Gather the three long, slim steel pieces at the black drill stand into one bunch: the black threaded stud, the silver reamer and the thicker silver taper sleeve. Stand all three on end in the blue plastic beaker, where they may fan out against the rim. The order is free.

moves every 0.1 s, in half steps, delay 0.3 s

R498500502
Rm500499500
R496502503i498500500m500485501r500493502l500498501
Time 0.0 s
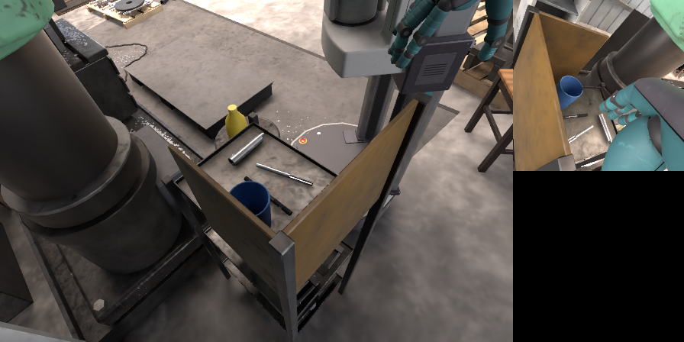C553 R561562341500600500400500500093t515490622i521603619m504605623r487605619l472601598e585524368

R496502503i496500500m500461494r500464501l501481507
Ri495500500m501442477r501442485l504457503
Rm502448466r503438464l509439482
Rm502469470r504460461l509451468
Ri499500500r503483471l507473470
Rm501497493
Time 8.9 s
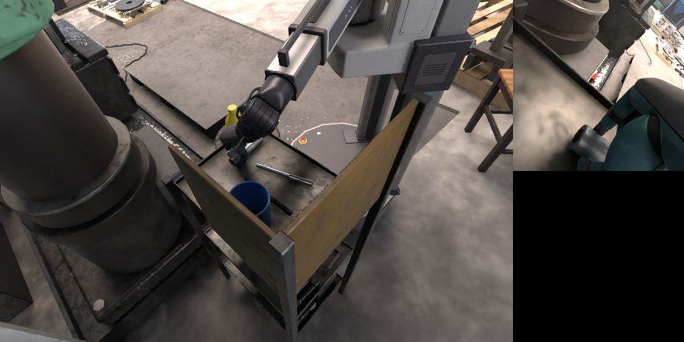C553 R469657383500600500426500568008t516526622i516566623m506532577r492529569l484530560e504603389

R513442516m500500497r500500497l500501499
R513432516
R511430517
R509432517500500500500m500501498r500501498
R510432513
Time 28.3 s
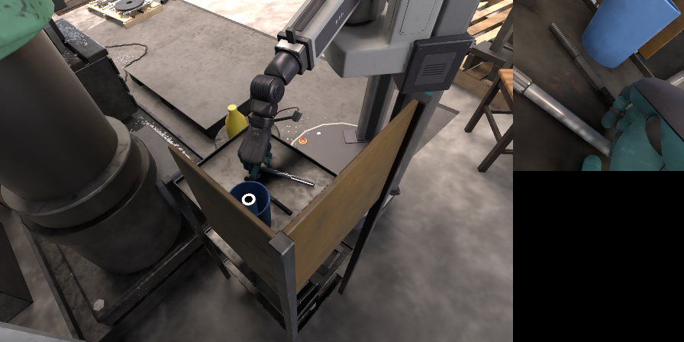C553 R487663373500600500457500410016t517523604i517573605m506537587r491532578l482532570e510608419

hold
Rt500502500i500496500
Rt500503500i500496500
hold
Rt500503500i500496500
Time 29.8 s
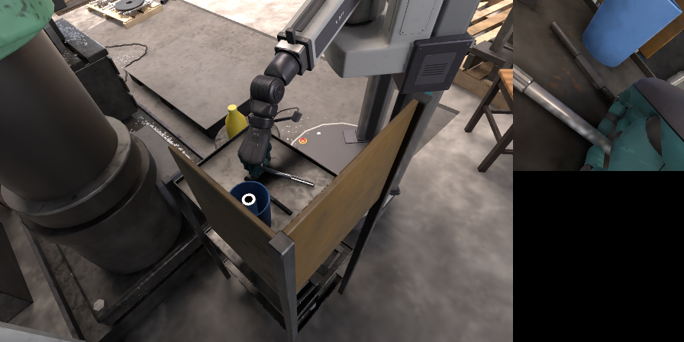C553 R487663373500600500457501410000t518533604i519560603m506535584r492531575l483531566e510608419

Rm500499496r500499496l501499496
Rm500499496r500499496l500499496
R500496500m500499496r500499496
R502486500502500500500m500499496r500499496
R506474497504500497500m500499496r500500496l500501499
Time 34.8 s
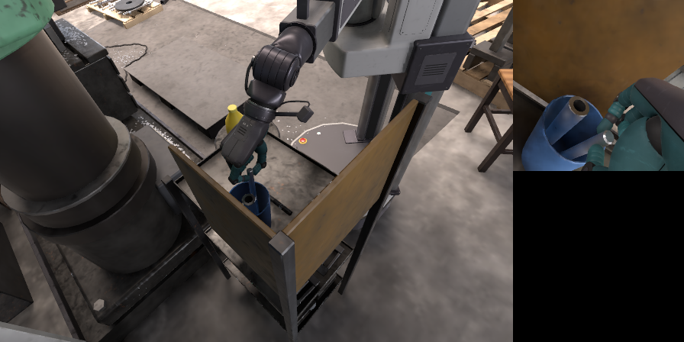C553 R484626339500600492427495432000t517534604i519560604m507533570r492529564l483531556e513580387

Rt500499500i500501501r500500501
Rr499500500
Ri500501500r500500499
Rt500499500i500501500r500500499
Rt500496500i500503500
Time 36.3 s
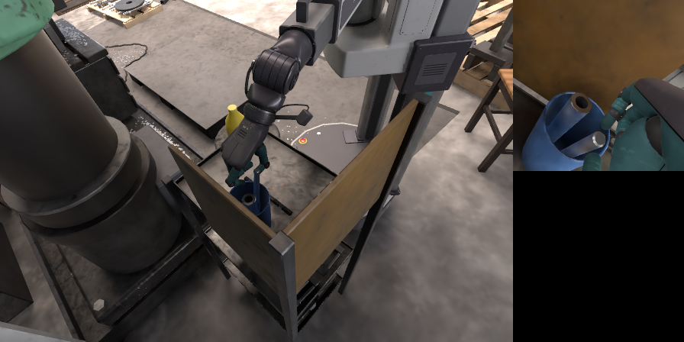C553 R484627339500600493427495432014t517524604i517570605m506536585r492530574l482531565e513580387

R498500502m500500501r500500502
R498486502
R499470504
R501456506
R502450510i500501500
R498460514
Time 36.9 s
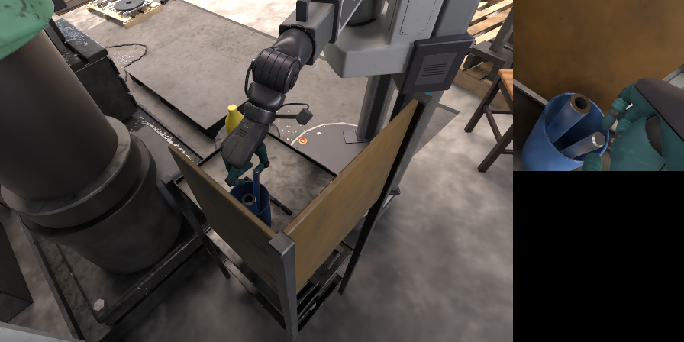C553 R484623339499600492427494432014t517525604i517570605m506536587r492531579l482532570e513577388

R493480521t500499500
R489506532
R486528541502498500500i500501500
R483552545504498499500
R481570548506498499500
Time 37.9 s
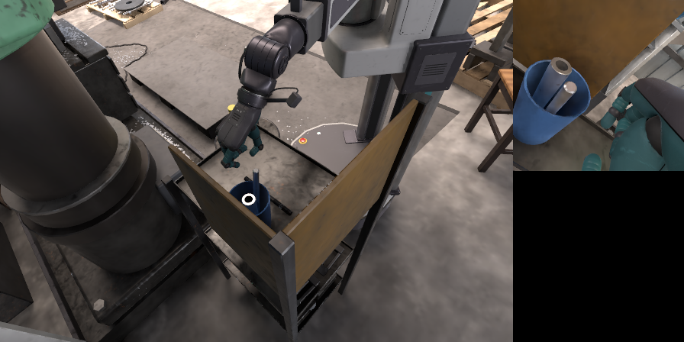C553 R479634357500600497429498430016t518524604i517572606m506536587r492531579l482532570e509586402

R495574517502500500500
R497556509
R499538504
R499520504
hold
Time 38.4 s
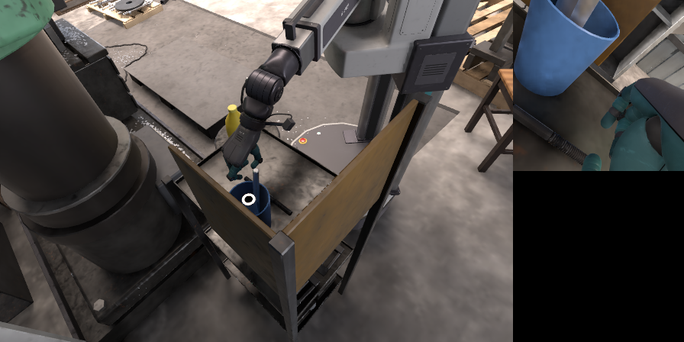C553 R478655363500600500429500429016t517524604i517572606m506536587r492531579l482532570e508602406

hold
hold
R498510500
R498520500
R498522502
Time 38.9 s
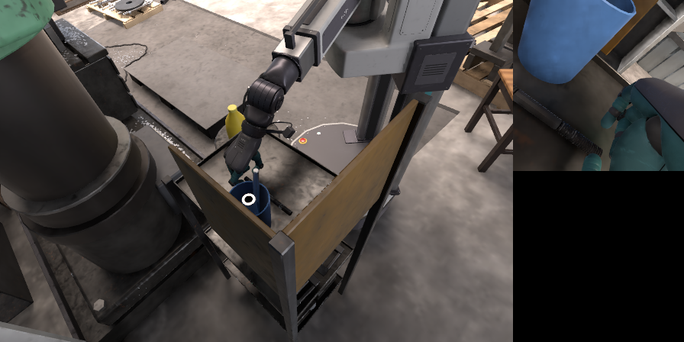C553 R478658363500600500429500429016t517524604i517572606m506536587r492531579l482532570e508604406

R498520502
R498516502
R498512502t500502500i500498500
R498508502t500501500i500499500
R498506502t500504499i500496499m500499498r500500498l500500499
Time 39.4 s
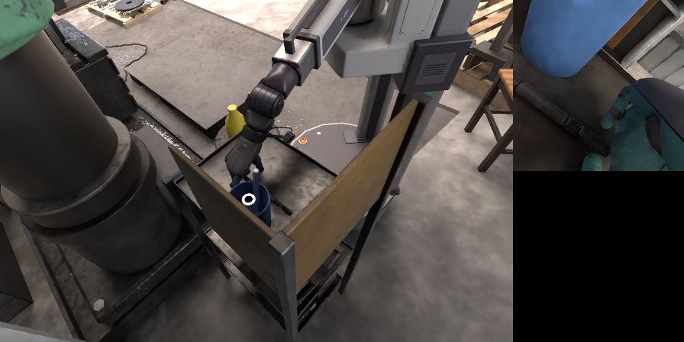C553 R478662363500600500429500429016t517524604i517572606m506536587r492531579l482532570e508608406

R498506502t500506498i501494498m500498496r500499496l501499496
R500508502t500505498m500498496l502499496
Rt500505498i501494498m500498496r500499496l502499496
Rt500505499i500495499m500498496r500499496l501499496
Ri500496499m500499496r500499496l501499496
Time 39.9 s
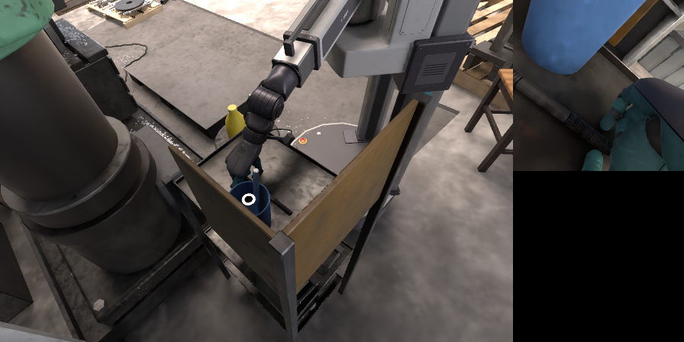C553 R478663363500600500429500429006t518530602i518566603m506534583r492531576l483531567e508609406

R498502500t501504500i501496500m500499496r500499496l501499496
Rt501504499i501496499m500499496r500499496l501500496
Rt501505499i501496499m500499496r500499496
Rt500506499i500495499m501499496r500499496l500500498
Ri500495499m500499496r500499496l500500498
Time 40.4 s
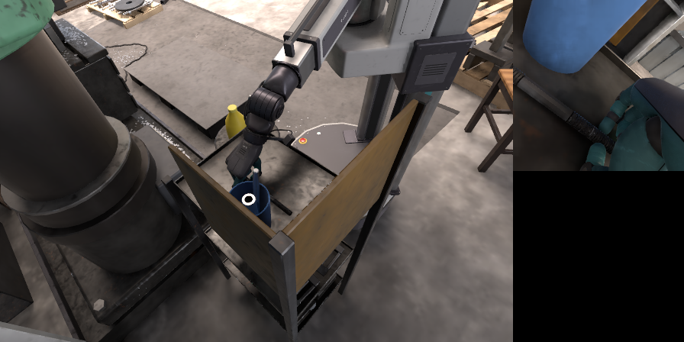C553 R478664363500600500429500429000t518535602i519561602m506532577r492529571l484530561e508609406

Rt500506498i501494498m500500497r500500496
Rm500500497r500500496l500501499
R498504502i501494497m500501498l500501499
Rm500501498r500500497
R498502502
R500496500
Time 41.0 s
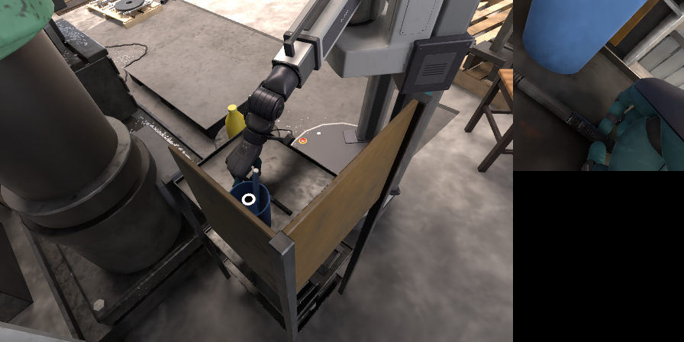C553 R478663363500600500429500429000t518536603i519560603m507532571r492528565l483531556e508609406

R500488500
R504476497
R507464495
R511450490
R512438488
R514436488
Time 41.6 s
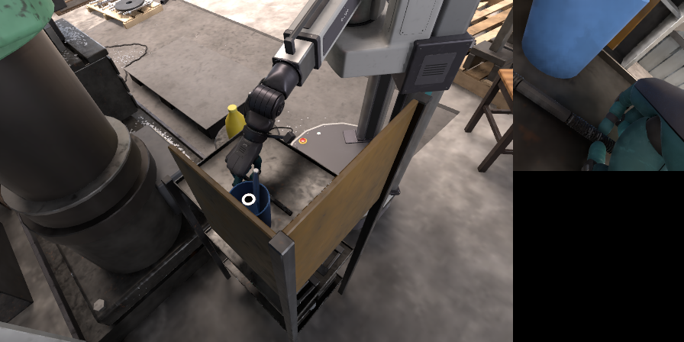C553 R479659362500600500429500430000t518536603i519560604m507533570r492528564l483531556e509604405

R514436488
R512436486
R512436486
R510434488
R509432491500498500500
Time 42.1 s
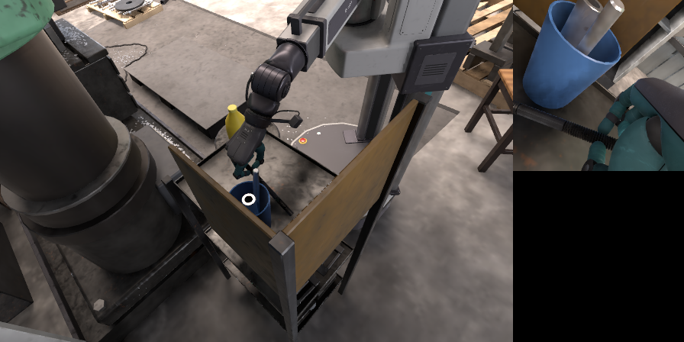C553 R483640358500600500429500429000t518536603i519560604m507533570r492528564l483531556e512590402

R509428491
R507426491500498500500
R506418489500492500500
R508412487500484498500
R508410487500478498500
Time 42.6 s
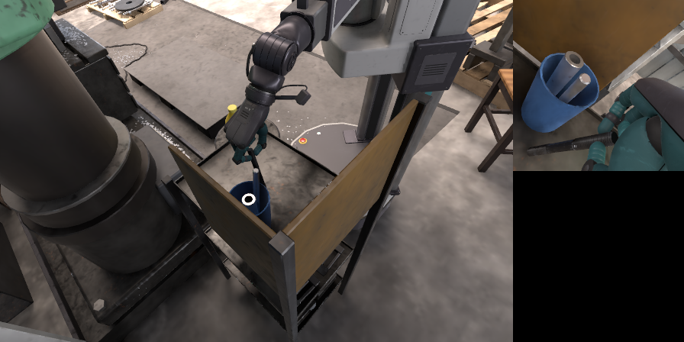C553 R486621354500600500430500429000t517536603i519560604m507533570r492528564l483531556e514574399

R504410489500474500500
R500408490500472500500
R498408490500472498500
R490414487498474498500
R479426483498476500500
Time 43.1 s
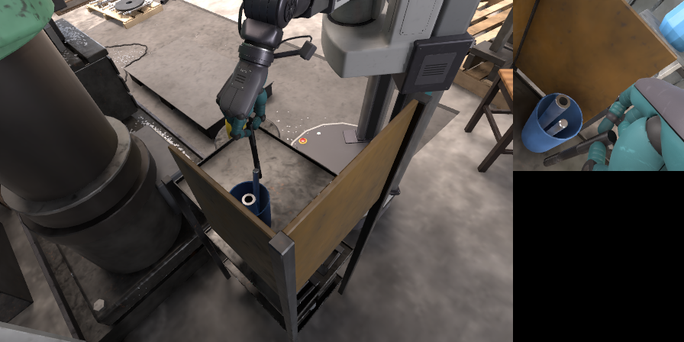C553 R488596351499600501446500416000t517536603i519560604m507533570r492528564l483531556e511553397

R470446478500480500500
R466464475500484498500
R460484466500486498500
R457498458500488500500
R461506456498492500500
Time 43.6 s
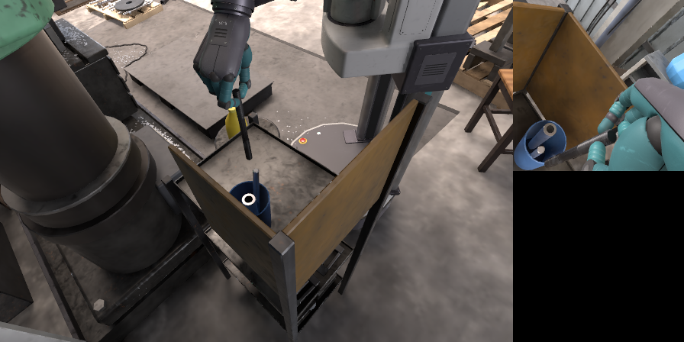C553 R484578346500600500464500407000t517536603i519560604m507533570r492528564l483531556e501537392

R467508459
R477506469
R485504480500500500500
R492502491
hold
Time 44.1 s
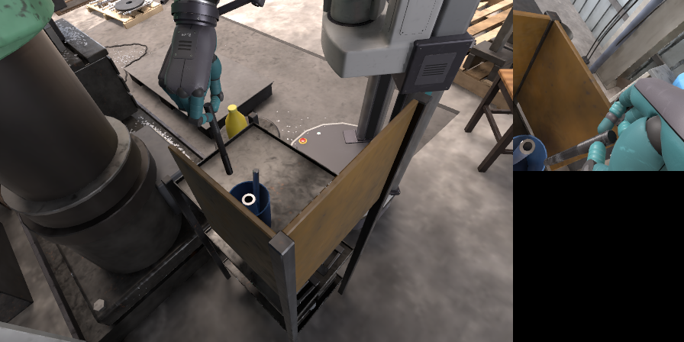C553 R474578334500600500471500404000t517536603i519560604m507533570r492528564l483531556e491537381

R498500502498500500500
hold
R499502504
R501512508498500500500
R504524512494500499500
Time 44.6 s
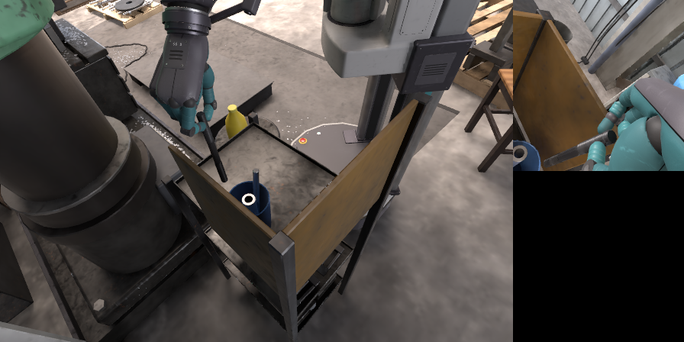C553 R473578332500600500471500404000t517536603i519560604m507533570r492528564l483531556e490537380

R507538517490500500500
R507550521488500500500
R510564523488500500500
R509570521488500500500
R507574517492502499500
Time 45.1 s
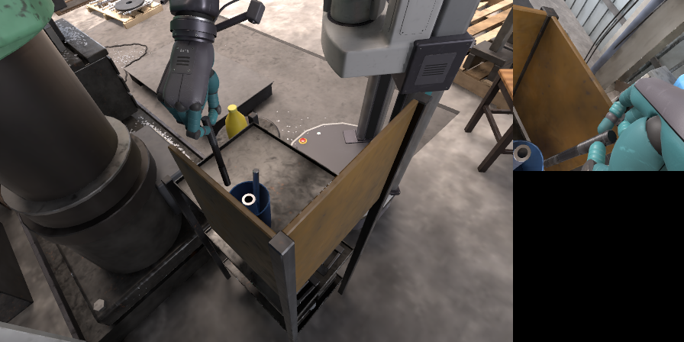C553 R474586335500600494471494404000t517536603i519560604m507533570r492528564l483531556e492546386

R504574514494502499500
R503576508
R503574506
R501572504
R498568502
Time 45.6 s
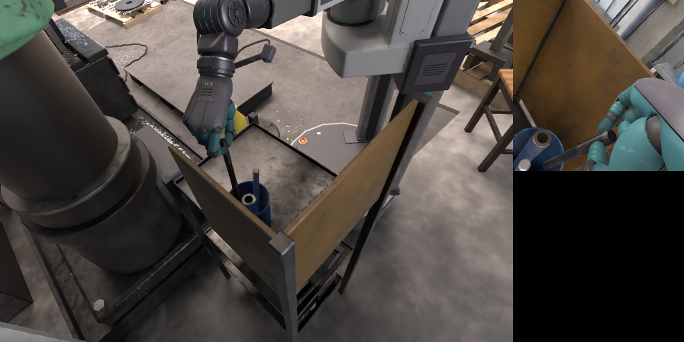C553 R476606338500599486471487405000t517536603i519560604m507533570r492528564l483531556e495565393

R496560503
R498546502
R500532502
R500522502
R498512502
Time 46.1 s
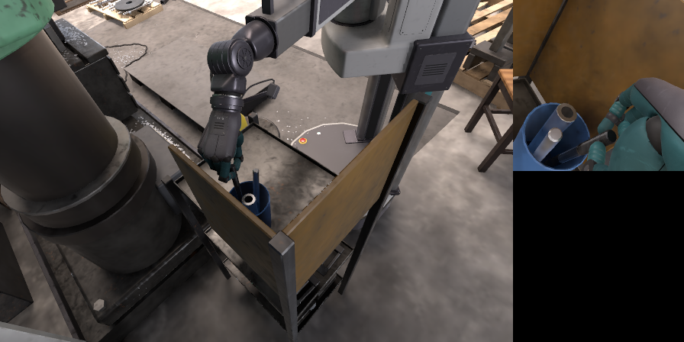C553 R476623338500599487471487405000t517536603i519560604m507533570r492528564l483531556e495579393

Rt501505498i501495498
Rt500502500i500498500r500500499
Rt500499500i500501500r500500501
Rt500499500i500501500r499500500
Rt500499500i500501500r500500499
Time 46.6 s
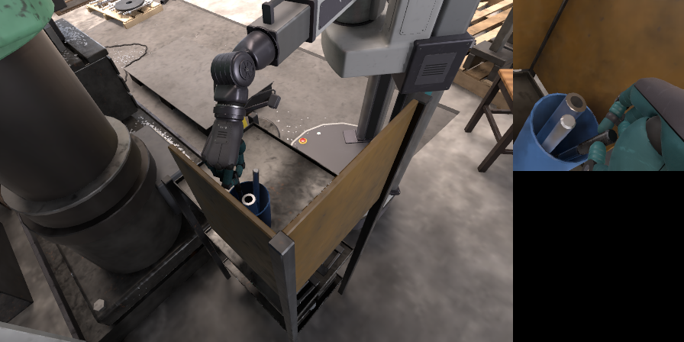C553 R477626338500599486471487405000t517536603i519561604m507533570r492528564l483531556e495582393

Rt500498500i500501500r500500499
Rt500496502i499503501
Rt500492500i499507501m500500505r500500503l500499504
Rt500492502m500502509l499500505
Rt500495501m500501507r499502509l499501510
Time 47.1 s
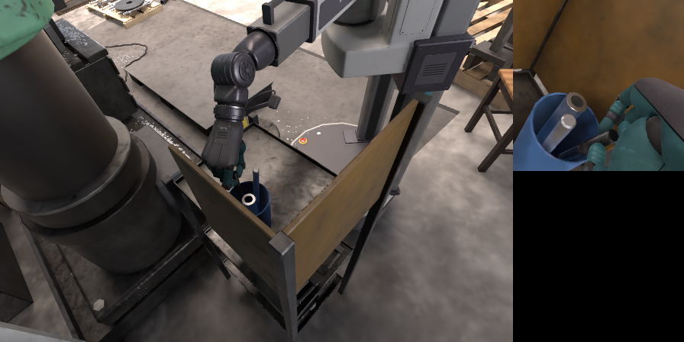C553 R477626338500599486471487405000t517533604i518563604m507533570r492528565l483531556e495582393

Rt500498500m500503509l500501506
Rm499502508r500501505
Rm500501503r500501503l500500505
Rm500501503r500501503
Rm500501503l500501502
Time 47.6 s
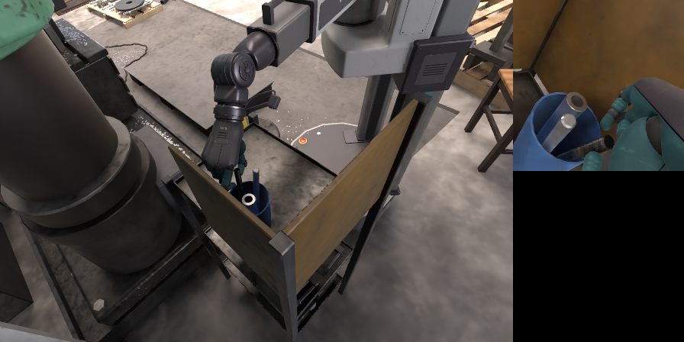C553 R477626338500599487471487405011t517526605i518569605m507534580r491530574l482531565e495582393

Rm500501503r500501502l500501502
Rm500501502l500501502
R498500500m500500501
R498486502
R499470506t500498500i500502500
R500450510
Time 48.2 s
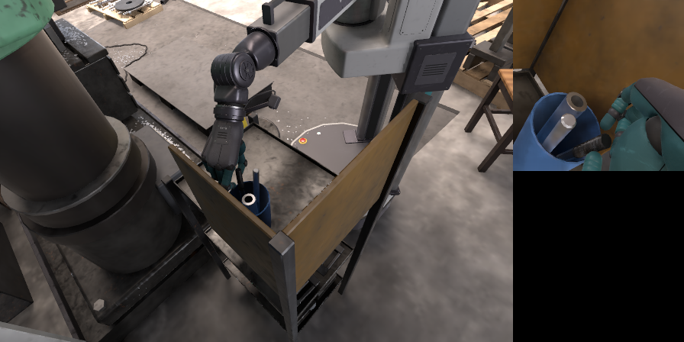C553 R477626338500599486471487405012t517526604i518569605m507536586r492531578l482532570e495582393

R500434514
R506430525502498500500t499497501i499504500
R515434540504500499500t499499500i499502500
R528444558508500499500t499496501i499504500
R540454573512500500500t500499500i500501500
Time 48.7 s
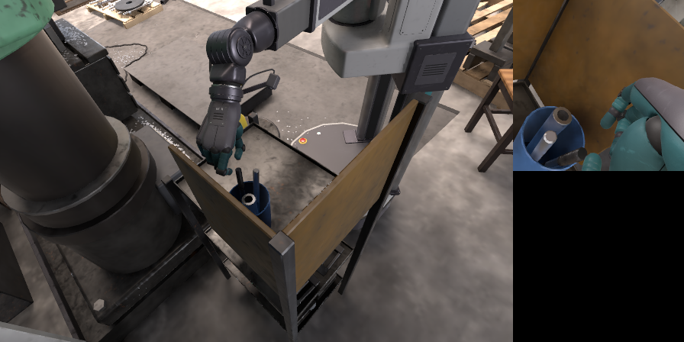C553 R478612341500599487471488405016t517523604i517572605m507536586r492532578l482532570e496570396

R545468578512500500500t500496502i500504500
R547478580512500500500t500499501i500501500
R542488574510500500500t499495502i499504501
R536494563508500499500t500499500i500501500
R528498548t499495501i499504503
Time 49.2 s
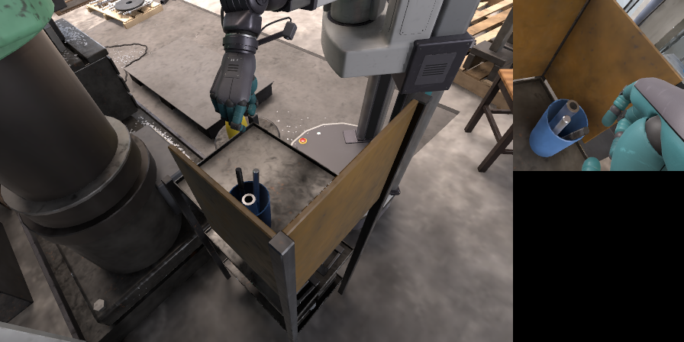C553 R488600360499600496471496405022t517519606i517577605m507536586r492532578l482532570e507558410

R518502536t499493505i499507508
R507504521t499490511i499510512
Rt499490513i499510513
Rt499490510i500507508
Rt500490505i500507503
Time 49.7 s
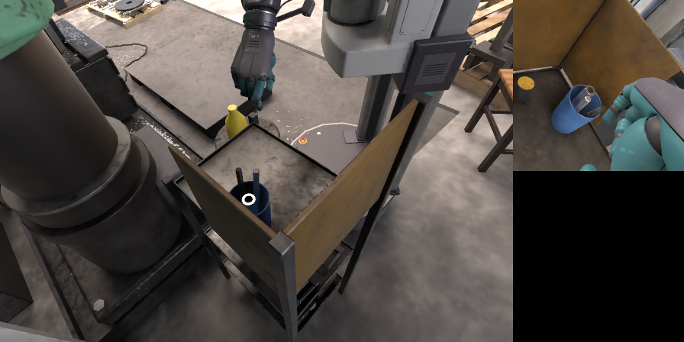C553 R495599372500600499471499404037t515509614i515587616m507536586r492532578l482532570e514557420

Rt502489502i501510498
Rt502488500i501511497
Rt502491500
Rt499495500
hold
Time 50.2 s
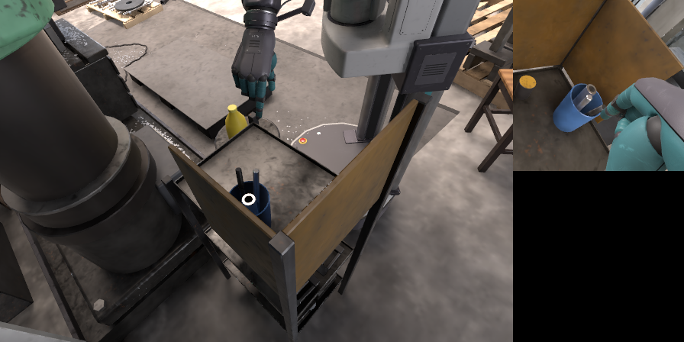C553 R495599372500600499471499404061t517493622i516601619m507536586r492532578l482532570e514557420

hold
Rt499500500
hold
hold
hold
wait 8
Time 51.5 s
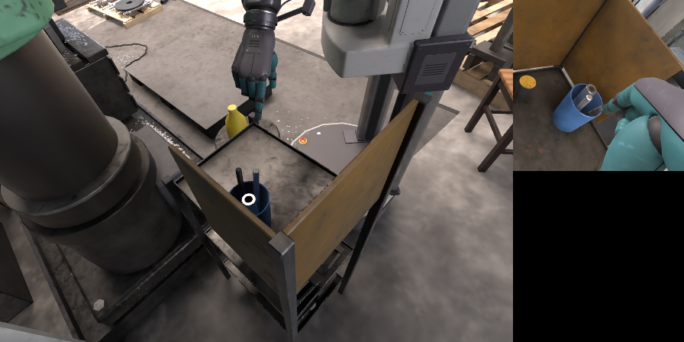C553 R495599372500600499471499404065t515490622i516603619m507536586r492532578l482532570e514557420

done
